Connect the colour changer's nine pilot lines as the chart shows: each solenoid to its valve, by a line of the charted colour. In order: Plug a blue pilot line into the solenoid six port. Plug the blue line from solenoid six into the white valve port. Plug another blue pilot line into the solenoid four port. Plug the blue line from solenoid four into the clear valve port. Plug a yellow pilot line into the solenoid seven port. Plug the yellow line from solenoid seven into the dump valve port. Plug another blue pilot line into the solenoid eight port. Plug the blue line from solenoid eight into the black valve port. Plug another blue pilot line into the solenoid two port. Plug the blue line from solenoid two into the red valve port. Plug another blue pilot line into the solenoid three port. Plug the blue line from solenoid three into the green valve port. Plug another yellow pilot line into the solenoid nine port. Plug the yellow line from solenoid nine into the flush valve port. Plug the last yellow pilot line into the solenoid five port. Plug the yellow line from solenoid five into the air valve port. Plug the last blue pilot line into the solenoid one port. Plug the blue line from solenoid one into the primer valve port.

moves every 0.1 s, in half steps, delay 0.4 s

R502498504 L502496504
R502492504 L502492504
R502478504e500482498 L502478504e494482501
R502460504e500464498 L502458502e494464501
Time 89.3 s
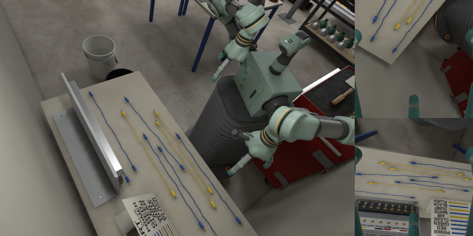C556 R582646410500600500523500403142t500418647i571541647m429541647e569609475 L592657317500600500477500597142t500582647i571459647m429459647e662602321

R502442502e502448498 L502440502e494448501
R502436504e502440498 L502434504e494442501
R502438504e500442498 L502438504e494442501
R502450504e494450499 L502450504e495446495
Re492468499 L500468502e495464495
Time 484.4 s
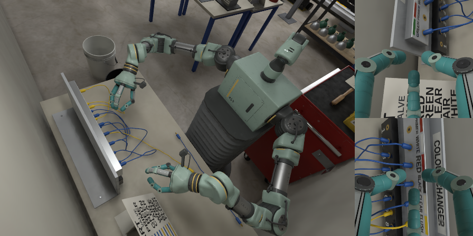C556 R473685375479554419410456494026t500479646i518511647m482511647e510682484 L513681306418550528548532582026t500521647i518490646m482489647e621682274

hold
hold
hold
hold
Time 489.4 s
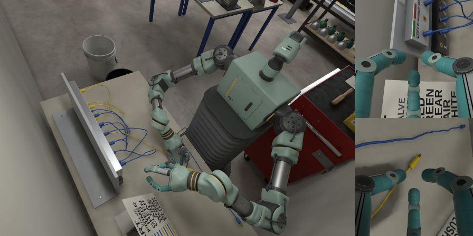C556 R556740346563563454474461411026t500479646i518511647m482511647e518715442 L512681307418550528548532582026t500521647i518490646m482489647e622682274

R530544482
R519536490e529526486
R512524497
hold
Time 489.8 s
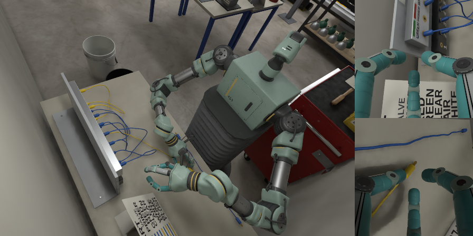C556 R564744339564563457478461410026t500479646i518511647m482511647e522718434 L512682307418550528548532582026t500521647i518490646m482489647e622682274

Rm500499500
R500504502m499499500
Rt500497502m499498500
hold
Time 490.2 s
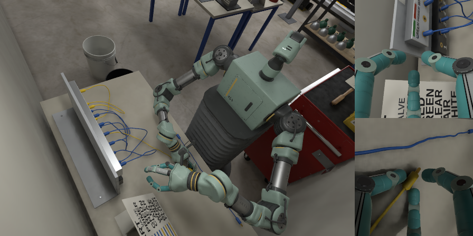C556 R567750336565563457478461410025t500480646i518511647m482511647e526722432 L512681307418550528548532582026t500521647i518490646m482489647e622682274

R500506502t500502501i495497500m503496500
R499510504t500503501
R499510506t500503501m504497500
Rt500503501i496497500m503497500
Rt500499500i497498498m502497498
Rt500501499i494496496m506494496
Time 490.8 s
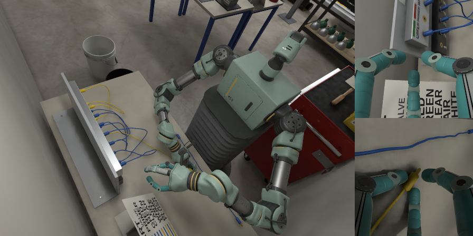C556 R568750336565563457478461410023t500482646i518510647m483511646e526722432 L512681307418550528548532582026t500521647i518490646m482489647e622682274

R498500502m505493496
R498488502t500502500i495497498m506493497
R498470500
R500452500
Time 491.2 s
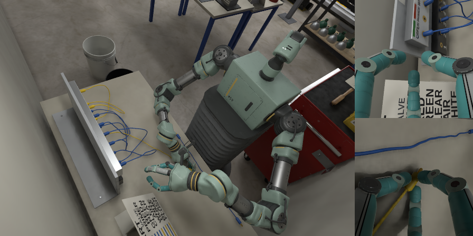C556 R568751337565563457478461411012t500487645i512506646m487510646e527723432 L512681307418550528548532582026t500521647i518490646m482489647e622682274

R502442500i501501501m502496499
R502446502t500503498i502502501m500497499
R502458504
Rm501496499
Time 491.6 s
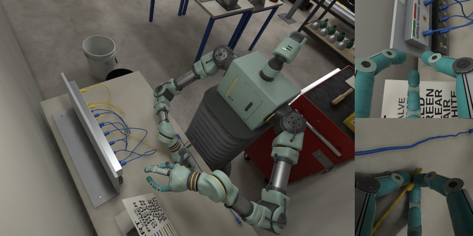C556 R567750337565563457478462410008t500486646i507504643m489509646e526722432 L512682307418550528548532582026t500521647i518490646m482489647e622682274

Rt500502499
R500494502
hold
hold
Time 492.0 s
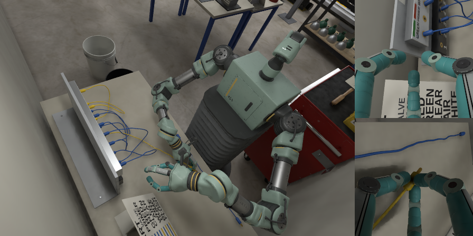C556 R567742336564563457478461410010t500486646i508505644m487509646e522718431 L512681307418550528548532582026t500521647i518490646m482489647e622682274

R495478505
R485458510
R463436527498502500500
R443428545500506500500
R419428564500516500500e455456574
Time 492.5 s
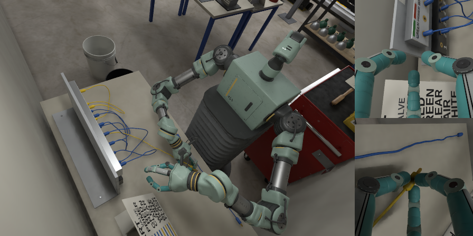C556 R567741337564563457478461410010t500486646i508505644m487508647e522717431 L512681307418550528548532582026t500521647i518490646m482489647e622682274

R406432574500526500500e459458596
R403442579500538500500e471466610
R407448576500544500500
R412456573500548500500m504497498
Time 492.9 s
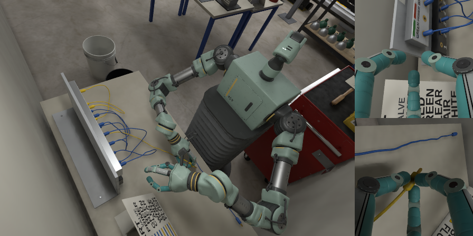C556 R563733339564563456477461411010t500486646i508505644m487508647e517712434 L512682306418550528548532582026t500521647i518490646m482489647e622682274

R418460571500550500500
R420464568500552500500
R422466568500552500500
R422468568500552500500
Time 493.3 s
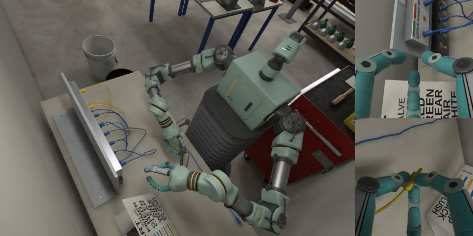C556 R547724351555563445462461416010t500486646i508505644m487508647e512706450 L512681307418550528548532582026t500521647i518490646m482489647e622682274

R420466566500552500500
R419466564502552500500e515464585
R419468562502552500500
R421470562502552502500
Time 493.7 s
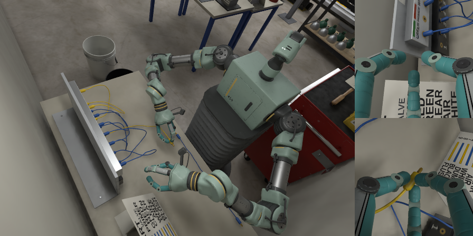C556 R534718361538563432440461430010t500486646i508505644m487508646e511701468 L512681307418550528548532582026t500521647i518490646m482489647e622682274

R419472560500552502500
R419470562500552502500
R419470560500552500500
R419470562500552500500
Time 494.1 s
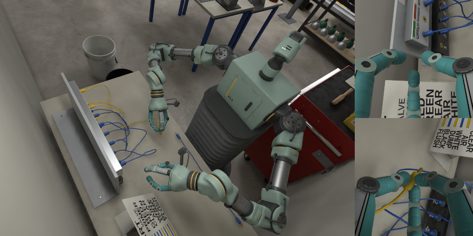C556 R518712372515564424421462452010t500486646i508505644m487508646e514693486 L512681307418550528548532582026t500521647i518490646m482489647e622682274

R421470562500552500500
R419472562500552500500
R417474563500552500500
R417476563502552500500
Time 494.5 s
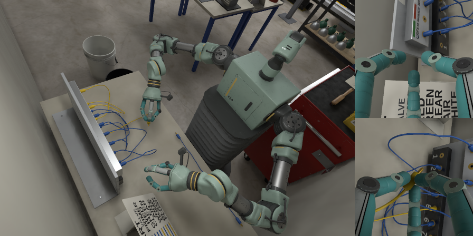C556 R504708382493564424411462477010t500486646i508505644m488508646e517686496 L512681307418550528548532582026t500521647i518490646m482489647e622682274

R415476561502552500500
R414476557502552502500
R410478554500552502500
R406480552500552500500m502496498
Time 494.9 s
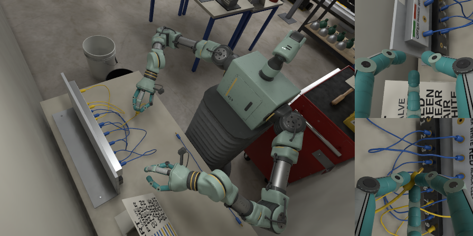C556 R492705391474564428407462499010t500486646i508505644m488508646e519682501 L512681307418550528548532582026t500521647i518490646m482489647e622682274

R397484549500552500500
R386494538500548500500
R376506525502542500500
R379522503502530500500
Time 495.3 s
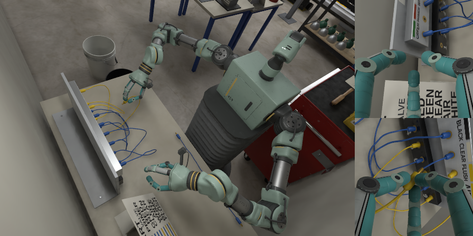C556 R478702401455565439411462525010t500486646i508505644m488508646e520678504 L512681307418550528548532582026t500521647i518490646m482489647e622682274

R391528483502520500500
R416528472500510502500
R440518471t500503499i499499500
R467508480m504496498
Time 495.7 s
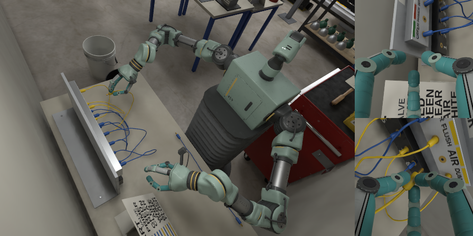C556 R457701408440565454422463550010t500486646i508505644m487508646e516681497 L512681307418550528548532582026t500521647i518490646m482489647e622682274

Rm503497499
R498498496i501500500m502497499
hold
hold
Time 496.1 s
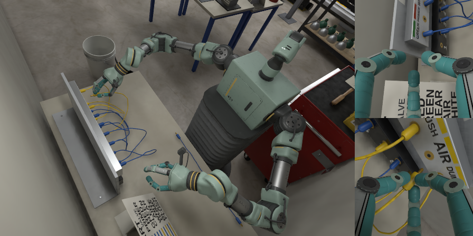C556 R444705405437566458425463554010t500486646i508505644m487508646e513685490 L512682307418550528548532582026t500521647i518490646m482489647e622682274

hold
hold
hold
R504496500
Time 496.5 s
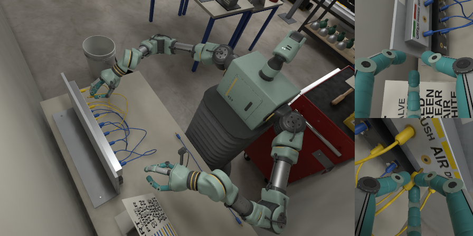C556 R442706404437565458425462554010t500486646i508505644m487508647e512686488 L512681307418550528548532582026t500521647i518490646m482489647e622682274

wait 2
R501496494501500496500
R499494490505498493500
R495494489507498489500
R494494487509496489500
R495492491507498489500
R497492492505498491500
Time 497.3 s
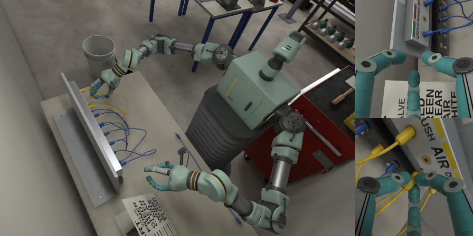C556 R442706404437565458425462554010t500486646i509505644m487508647e512686487 L512681307418550528548532582026t500521647i518490646m482489647e622682274

R500494496503498496500
hold
hold
hold
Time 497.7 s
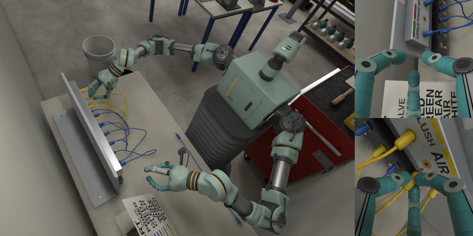C556 R440706402442571460422465552010t500486646i509505644m487508647e510685483 L512682307418550528548532582026t500521647i518490646m482489647e622682274

R496498497
R489500495
R487500496
R492500497
R496500499
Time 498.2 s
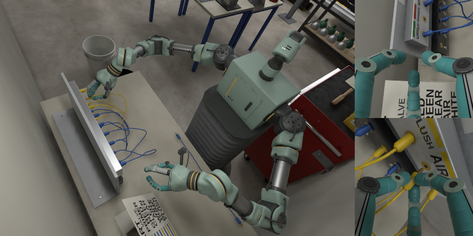C556 R440705401443572460421466550010t500486646i509505644m487508647e509684482 L512681307418550528548532582026t500521647i518490646m482489647e622682274

R498498498
R498498498
R498498496
hold
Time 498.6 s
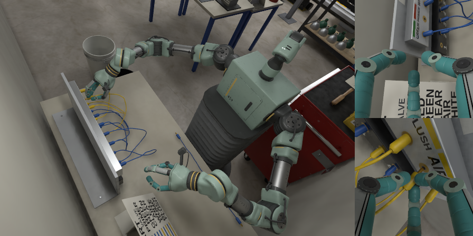C556 R438706401443572461421466550010t500486646i509505644m487508647e508685480 L512681307418550528548532582026t500521647i518490646m482489647e622682274

hold
hold
hold
R502494500
